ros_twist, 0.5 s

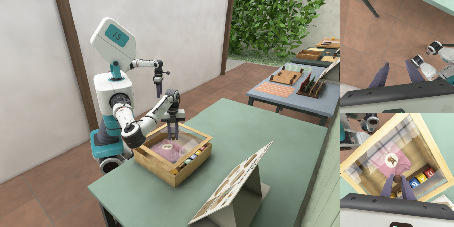R 286 -393 141, 0 -1 -100, 94 -35 0, 27. L 425 230 136, 0 0 -100, -56 -83 1, 60. Base. Camera -61 -1241 801, 32 82 -48, 93 -38 -3

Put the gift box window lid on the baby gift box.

right_twist: {linear: {x: -0.005, y: -0.004, z: -0.021}, angular: {x: 0.00, y: 0.00, z: 0.04}}
right_gripper: {position: 0.000}
left_twist: {linear: {x: 0.000, y: 0.000, z: 0.000}, angular: {x: 0.00, y: 0.00, z: 0.00}}
left_gripper: {position: 0.060}
cmd_vel: {linear: {x: 0.000, y: 0.000}, angular: {z: 0.000}}
